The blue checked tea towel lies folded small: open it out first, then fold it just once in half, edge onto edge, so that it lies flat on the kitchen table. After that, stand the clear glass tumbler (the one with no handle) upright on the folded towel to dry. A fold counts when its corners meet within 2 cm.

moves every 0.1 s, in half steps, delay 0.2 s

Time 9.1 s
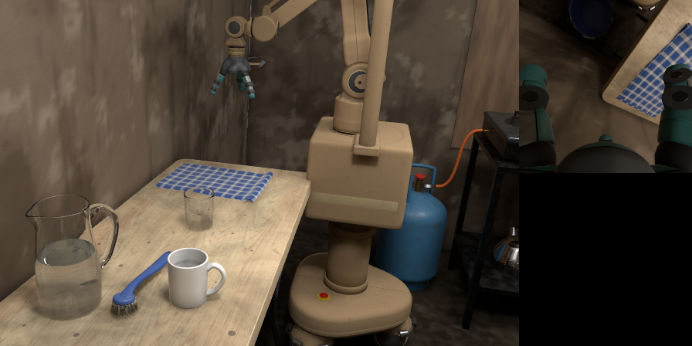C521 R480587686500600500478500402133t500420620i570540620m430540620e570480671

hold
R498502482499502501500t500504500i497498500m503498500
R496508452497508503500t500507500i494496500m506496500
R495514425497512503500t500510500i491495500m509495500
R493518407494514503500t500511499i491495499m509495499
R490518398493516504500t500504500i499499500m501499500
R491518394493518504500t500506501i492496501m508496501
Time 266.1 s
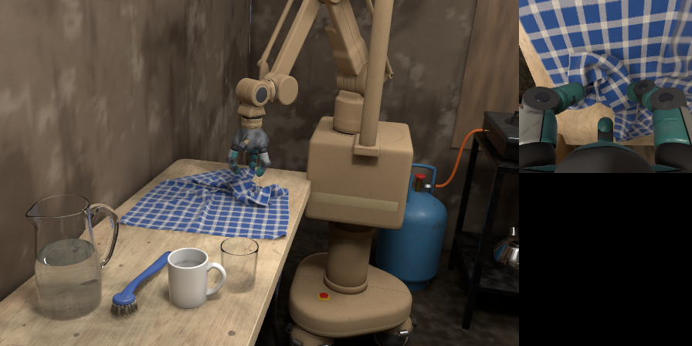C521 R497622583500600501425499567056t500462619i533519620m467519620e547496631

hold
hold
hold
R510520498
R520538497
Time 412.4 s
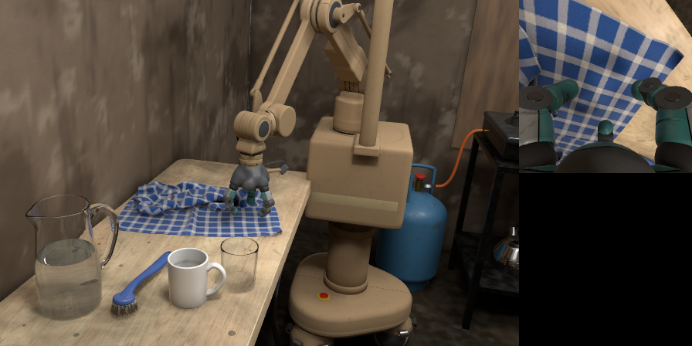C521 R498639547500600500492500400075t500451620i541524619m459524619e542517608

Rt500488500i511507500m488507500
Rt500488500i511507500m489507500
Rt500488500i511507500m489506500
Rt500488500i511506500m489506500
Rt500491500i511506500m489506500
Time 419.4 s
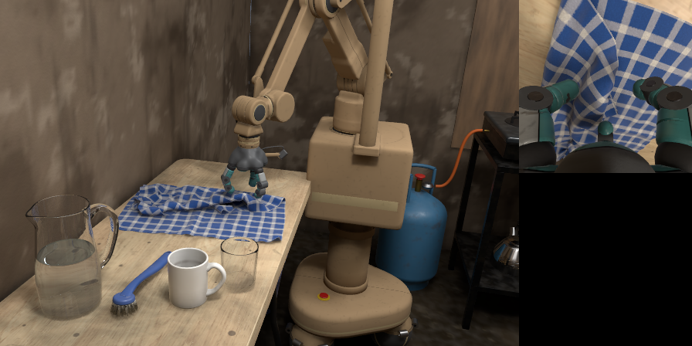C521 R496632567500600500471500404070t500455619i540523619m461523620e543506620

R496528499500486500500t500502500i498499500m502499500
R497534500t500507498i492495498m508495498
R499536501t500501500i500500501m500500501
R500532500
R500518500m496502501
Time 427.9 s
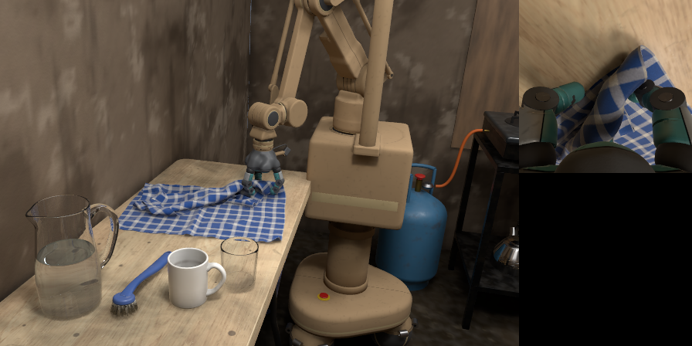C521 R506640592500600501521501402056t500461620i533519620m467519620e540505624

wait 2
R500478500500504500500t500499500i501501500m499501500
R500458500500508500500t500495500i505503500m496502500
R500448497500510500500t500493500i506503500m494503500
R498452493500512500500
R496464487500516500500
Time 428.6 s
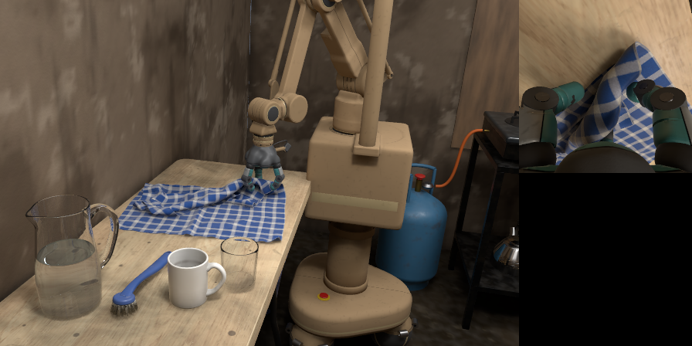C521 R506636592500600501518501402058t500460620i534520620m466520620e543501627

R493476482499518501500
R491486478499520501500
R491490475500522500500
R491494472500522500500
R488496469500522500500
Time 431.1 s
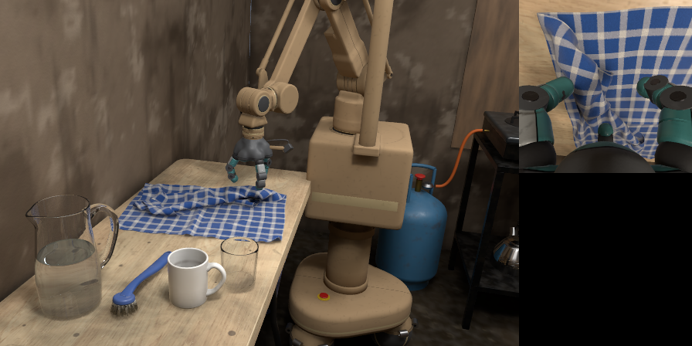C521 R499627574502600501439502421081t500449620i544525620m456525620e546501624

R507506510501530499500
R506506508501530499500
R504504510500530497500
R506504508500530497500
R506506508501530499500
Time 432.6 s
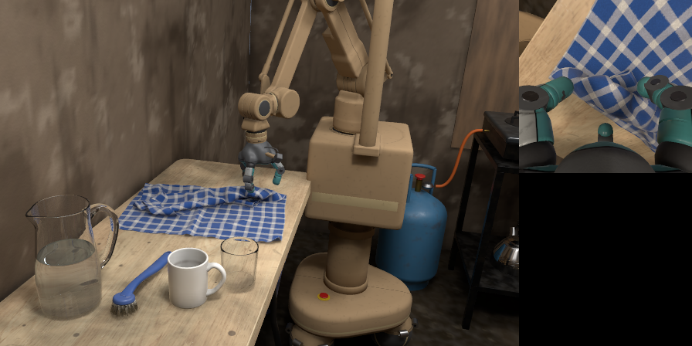C521 R503632580508600500400508495081t500449620i544526620m456525620e543502625

R504514507501522499500
R504528507500514500500
R506540506500504500500
R503544503
R501540501
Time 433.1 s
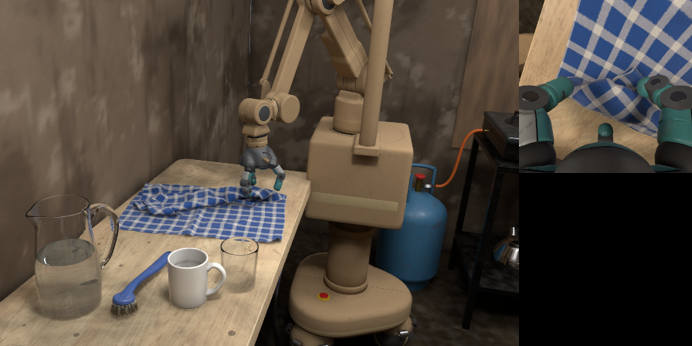C521 R504638582509600498401509510081t500449620i544526620m456525620e540506623

R501524501
R500510500
hold
hold
hold
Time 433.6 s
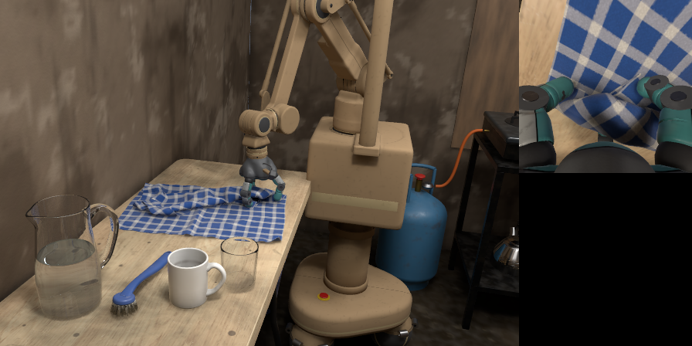C521 R505644582509600499401509510081t500449620i544526620m456525620e537510620

R501500501
R501502501
R500506500
R500506500
R500500500
hold
R500500500
hold
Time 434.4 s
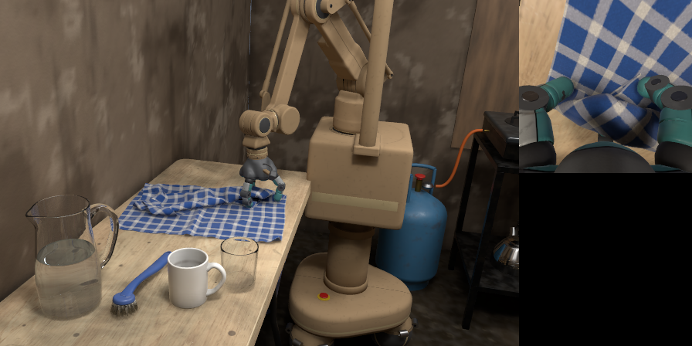C521 R505644582509600499401509510082t500449620i544526619m456525620e537510620

hold
hold
R500502500
R500504500499500501500
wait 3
R501504496t500497500i503502500m496502500
R501502493t500493500i507504500m492505500
R503502491t500490500i512507500m488507500
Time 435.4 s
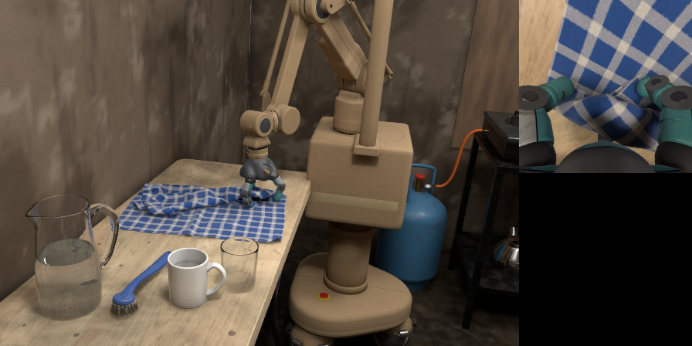C521 R505644582508600498401508510082t500449620i544526619m456525619e537510620

R504502493t500489499i516509499m484509499
R503502494t500488500i519511498m481511498
R501504496t500488500i520511496m479512496
R501502496t500489500i518510496m479512494
R503500494t500489500i508504500m481511493
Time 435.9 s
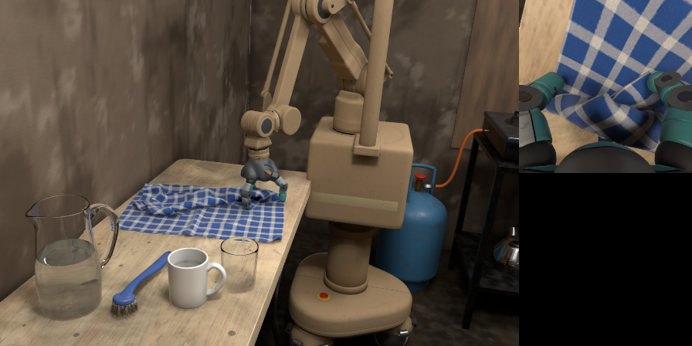C521 R506644580508600498401508510115t500434620i561535619m441534619e538511619

R503500494i501501502m491505497
R503500494m502499503
R503498494t500497500i497498502m508495506
R503498494
R503498494
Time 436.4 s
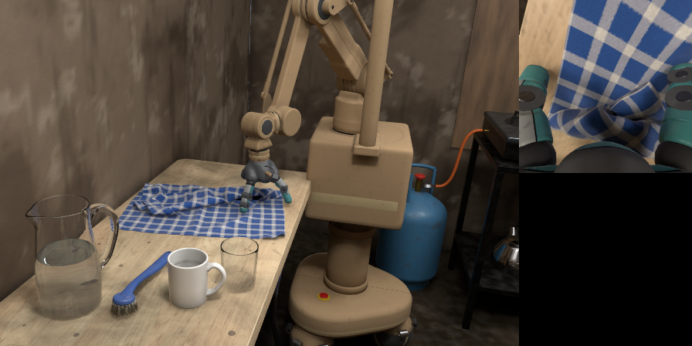C521 R506645579508600498401509510133t500422620i572541618m422545614e538511618

R503500494
R503500494m502499502
R503500494
R503498494m503498502
R503498494
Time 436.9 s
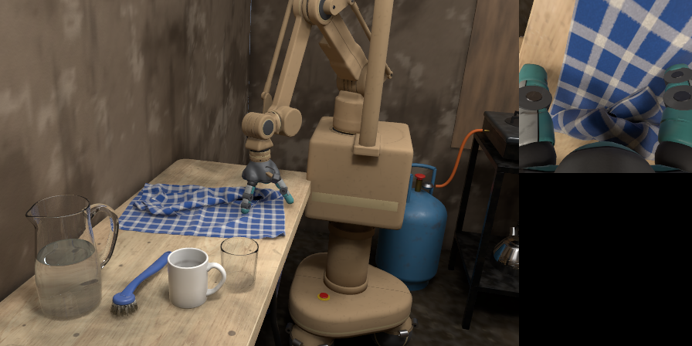C521 R507644578508600498401508510133t500419620i570540619m429541618e539511618

R503500494
R503500494
Rm502499501
R503500497
hold
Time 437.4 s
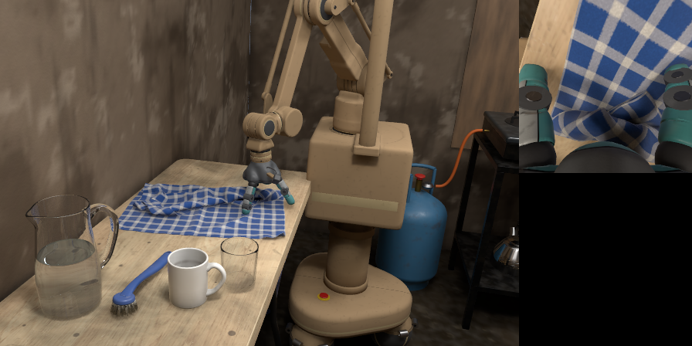C521 R507644576508600498401508510133t500420620i570540619m430540620e539511617

Rm502499501
hold
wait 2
R500474500500500503500t500503500i496498500m503498500
R500446500502500507500t500507500i493496500m506497500
R497432503502500510500t500510499i491495500m508496499
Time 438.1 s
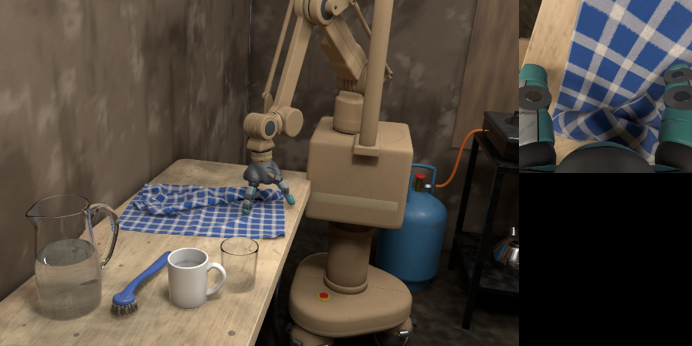C521 R507642576508600499401508510133t500420620i569540620m432539620e540510618

R487436507503502511500t500510499i491495500m508495499
R461454520504510510500t500510499i491495499m508495499
R431472534506518506500t500510500i490495500m509495500
R410486544507524501500t500511500i490494500m509495500
R402492547509526503500t500512500i490494500m510494500
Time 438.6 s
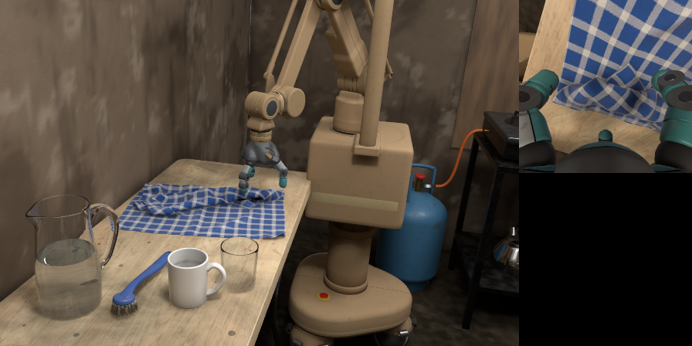C521 R502629578500600501401500514111t500434619i557533620m443533620e546501624

R402496550509524503500t500512500i490494500m510494500
R402496550509524503500t500504500i497499500m503498500
R399496550509526503500t500506499i493496499m507496499
R399496550509526503500t500501500i499499500m501499500
R402496550509524503500t500504500i497498500m504498500
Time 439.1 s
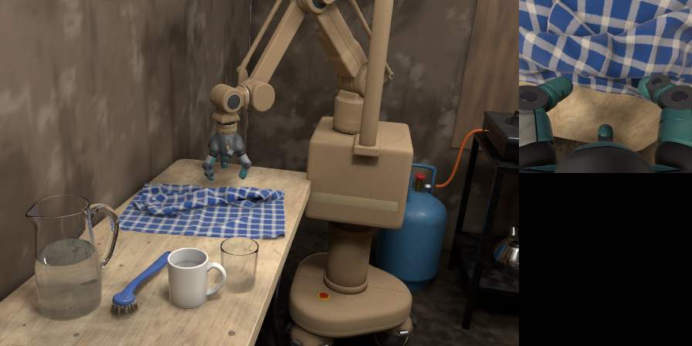C521 R474627592500600509408497538084t500448620i545526620m454526620e534505631

R403498548509524503500t500505499i494496499m506496499
R414508539506520503500t500512497i485491496m515491496
R426520531506516503500t500501500i499500500m501500500
R444530521504510501500
R459536511
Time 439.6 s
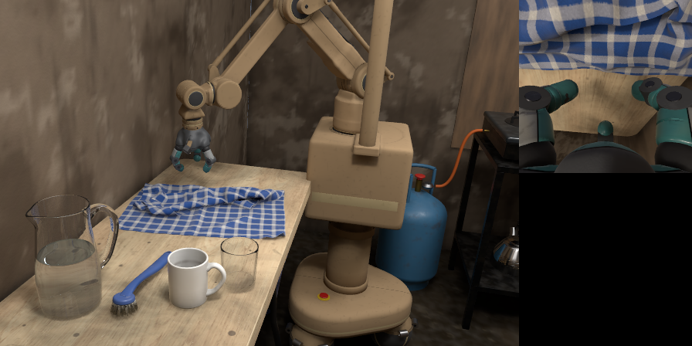C521 R450629603502599515417493555062t500457618i535520618m464521618e523514634

R468542505t500497501
R469544503
R473542502
R477536503
R487522502
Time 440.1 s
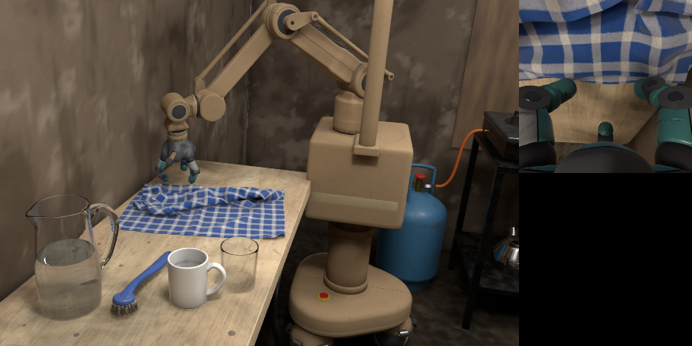C521 R441639605502599516418493557075t500452620i541524619m458524619e515525633

hold
R500500500
hold
hold
R501500501
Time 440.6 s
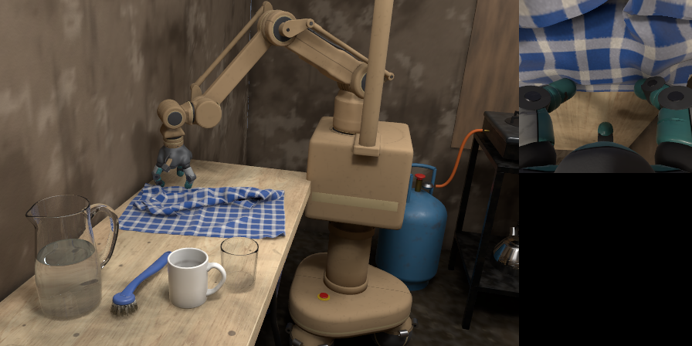C521 R439643605502599516418492557075t500452620i541524619m458524620e513528633

R501502501
R500504500
R500506500
R500506500
R500504500
R500506500
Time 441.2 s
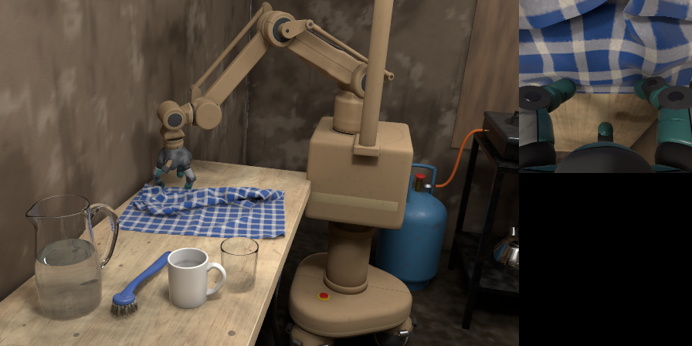C521 R439644605502599516418492557075t500452620i541524619m458524620e513529633

R500508500
R500500500i501501500
hold
Ri501501501
hold
hold
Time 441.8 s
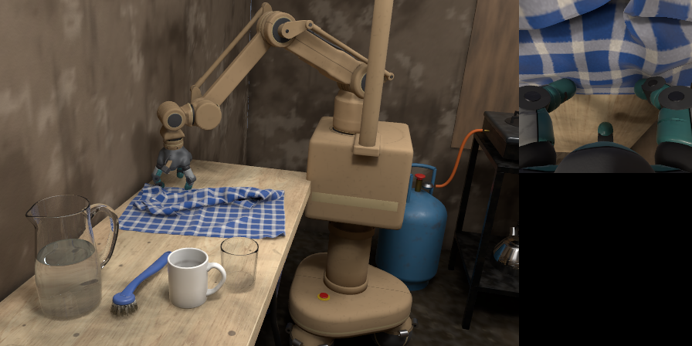C521 R439644605502599515418493557076t500452620i542524619m458524620e513529633

hold
R503502506
R507502513
R513502521500504500500
R516502527500506500500
R516502529500508500500
R517502531500508500500
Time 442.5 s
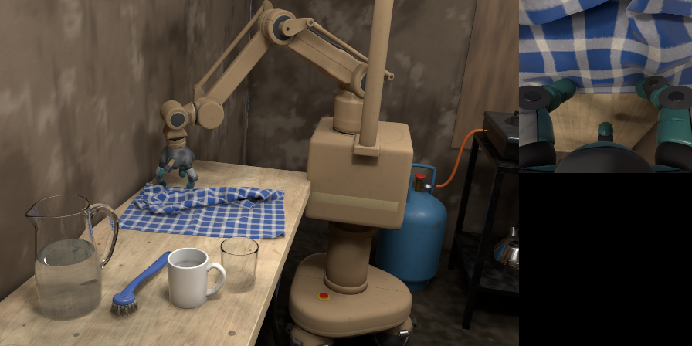C521 R441644609501599515419492559076t500452620i542525620m458524620e513527635

R517502531501508499500
R517502531503506500500
R516502529503506500500i499500500
R519502529501508499500
R519502529500508500500
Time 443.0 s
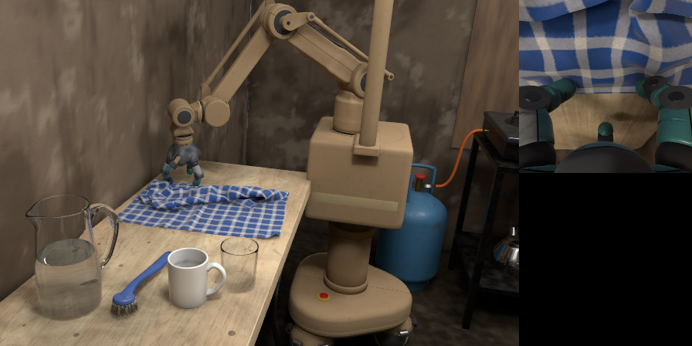C521 R445644616502599515423492563076t500452620i543525620m458524620e514524637

R516502527500506500500i499499499
R510502518
hold
hold
R500502500
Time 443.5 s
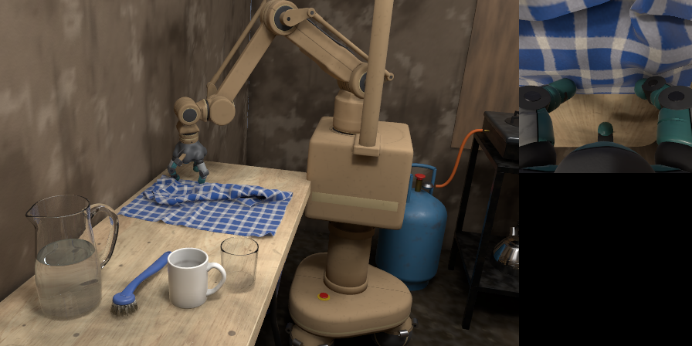C521 R449644621503599515426493567075t500452620i541524619m458524620e515521640

R500500500t500502500i499499500m501499500
R500484500500492500500t500503500i497498500m504498500
R500466497499484499500t500510498i488493498m513493497
R501454496499480499500t500516495i480489493m520488492
R500456494499478499500t500499500i501500500m499501500
R497460492497480497500t500494502i507504502m493504502
R498476493497488497500
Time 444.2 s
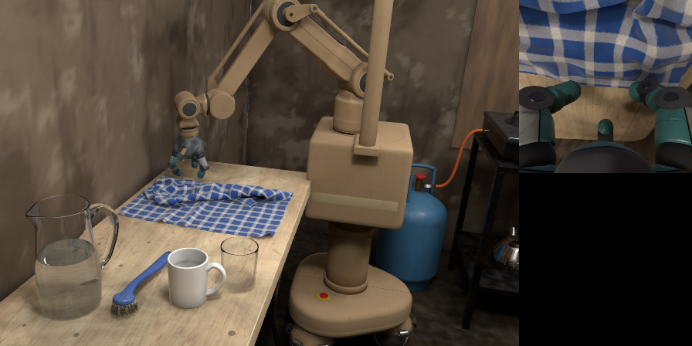C521 R449637621503599514419494558049t500463617i529517616m471517616e518515641

hold
Rt500499500
R500498497500498500500
R496494487499488499500
R491492478499480499500
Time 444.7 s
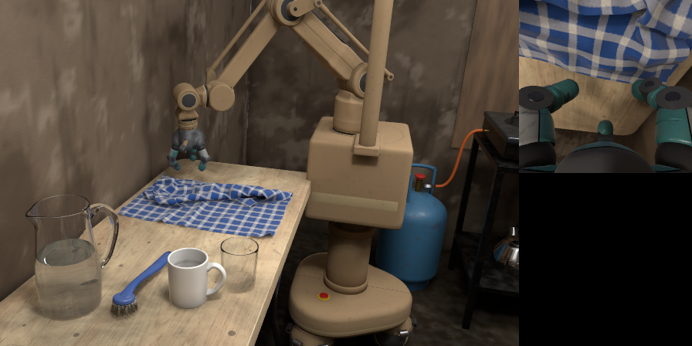C521 R448633620503599513415496552069t500455620i539522619m462522619e519514642

R488492472496474499500
R488490469496472499500
R488490466496470499500
R488490466496470499500
R487490468496470499500
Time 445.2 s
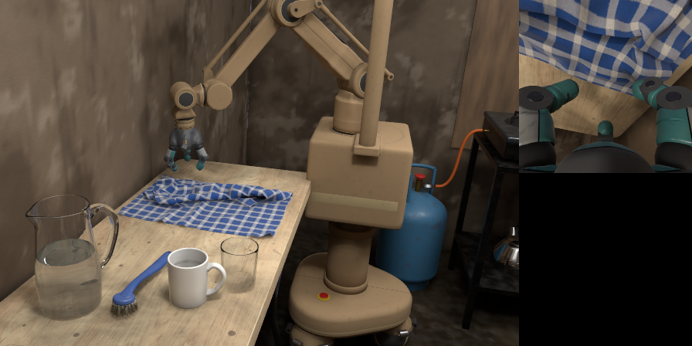C521 R446631614502599511407498536069t500455620i539523620m461522619e520515640

R488490469496472499500
R490490468497472497500
R488490466497470497500
R487490468496470499500
R488492469496472499500
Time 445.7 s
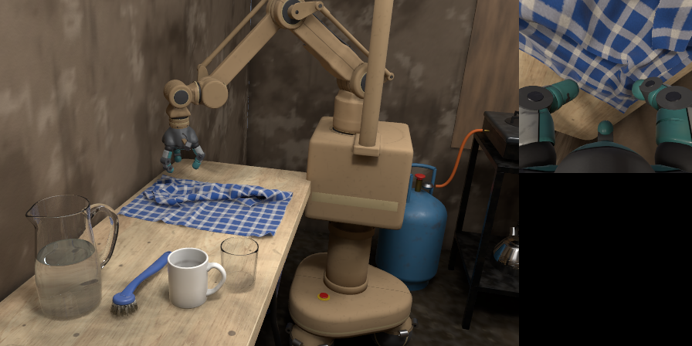C521 R443628604502600508400501508070t500455620i539523620m461522619e519517636

R490494470496474499500
R490496470496474499500
R490496473497476500500
R490498473497476500500
R491500472497476500500
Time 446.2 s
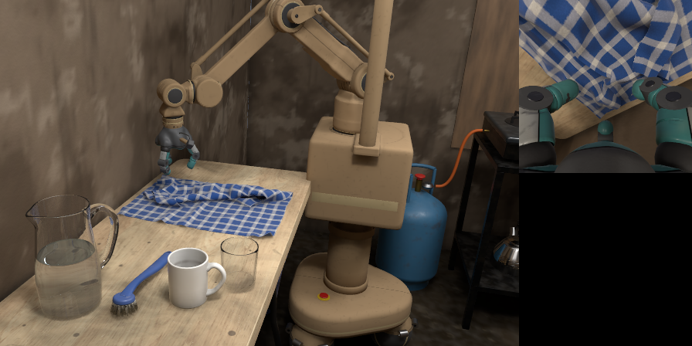C521 R440627597501600506401502485070t500455620i539523620m461522619e519519634

R491500472497476500500
R491500475497478500500
R491500475497478500500
R490502473496476501500
R491502472496476501500
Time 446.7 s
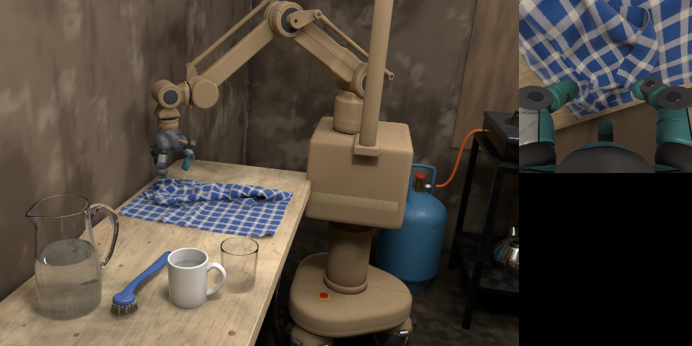C521 R437627589501600503407502462070t500455620i539523620m461522619e518523631

R491500472497476500500
R491500475497478500500
R493500479497480500500
R494500483497486500500
R497500492500492500500
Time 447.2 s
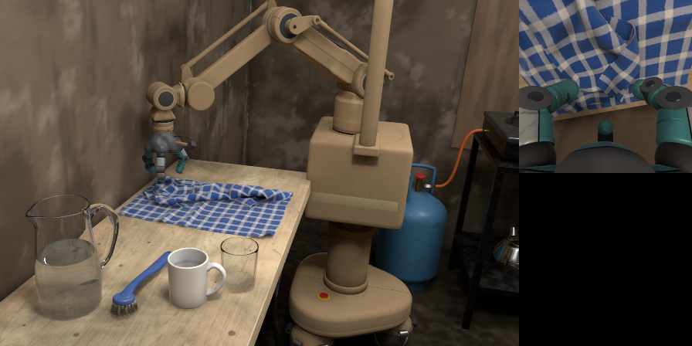C521 R434628582500600501417500444070t500455620i539523620m461522619e517526629

hold
hold
R500502500499510501500t500501500i499500500
R499506501496518501500t500504500i496498500m503498500
R497508503494522503500t500502500i497498500
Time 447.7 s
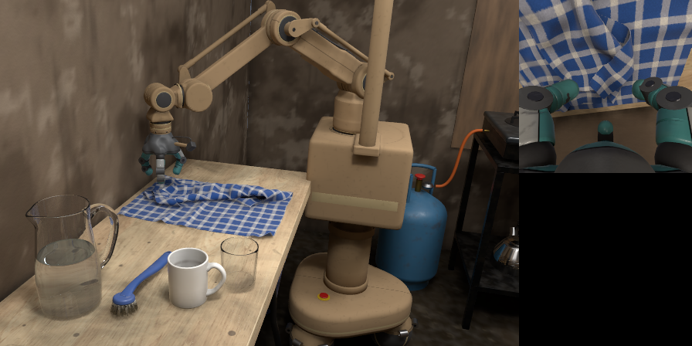C521 R434628581500600501421500439070t500455620i539523620m461522619e516527628

R497508503496524504500t500508498i489494497m511494497
R499508501496524504500t500502500i498499500m501499500
R499508501497524503500t500504499i496497499m504498499
R497508503497524503500t500499501i502501501m498501501
R497508503497524503500
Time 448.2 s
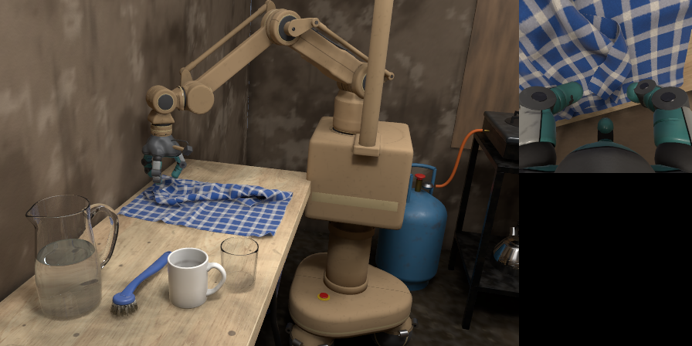C521 R433630581497600497410496457056t500460619i533519619m467519618e516527629

R497508503496524504500
R499508501496524504500
R499510501494524503500
R499510501496524501500
R499508501497524503500
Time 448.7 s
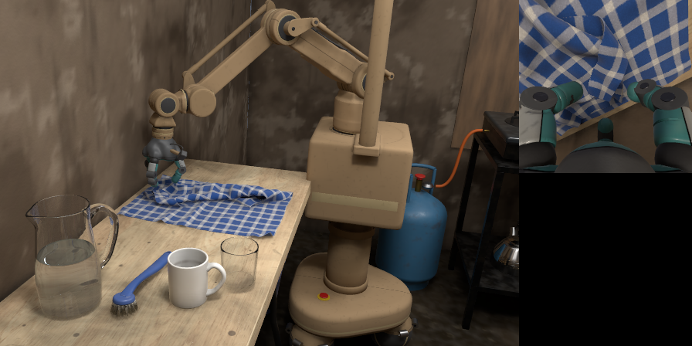C521 R432632581493600495403492476059t500460620i534520619m466520619e516527629

R499510501497522503500
R499520501497514503500
R496532501499506501500
R496536499
R497534497
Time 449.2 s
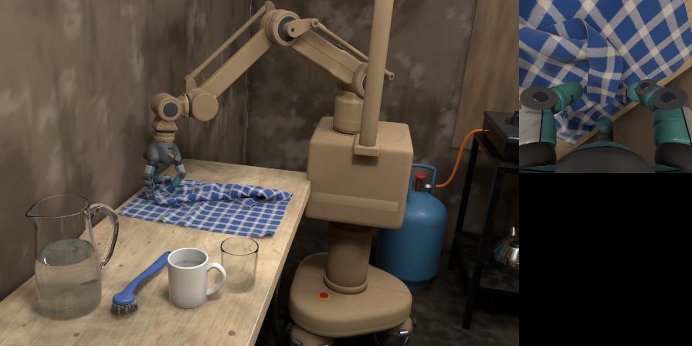C521 R432636582490599494401490496059t500460620i534520619m466520619e515528629

R499520499
hold
R500500500
hold
Rt500502500i499499500m501500500
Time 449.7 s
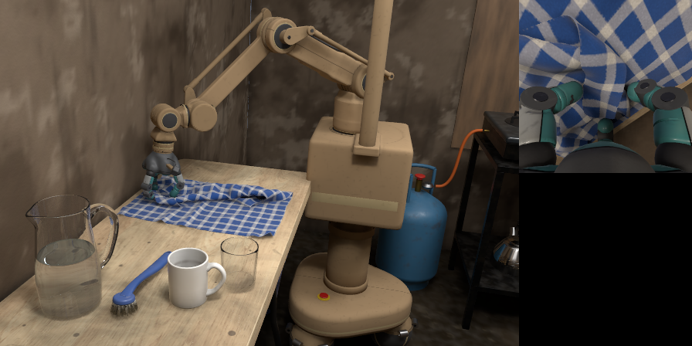C521 R431642581490599494401489496059t500460620i534520619m466520619e513533628

Rt500505500i496498500m504498500
Rt500509500i493496500m507496500
Rt500511500i491495500m509495500
Rt500512500i490494500m510494500
Rt500504498i495497498m504497498
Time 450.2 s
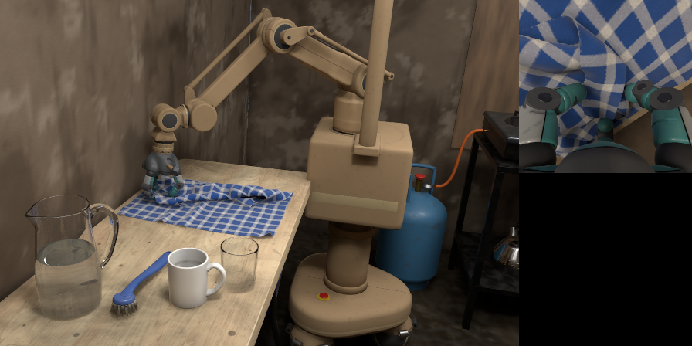C521 R431643581490599494401490496049t500466620i531518620m469518619e513533628

Rt500511494i486492492m514492492
Rt500516490i479488485m520488485
Rt500517490i480488484m520488485
Rt500510494i487493490m513493490
Rt500504499i495497497m505497497
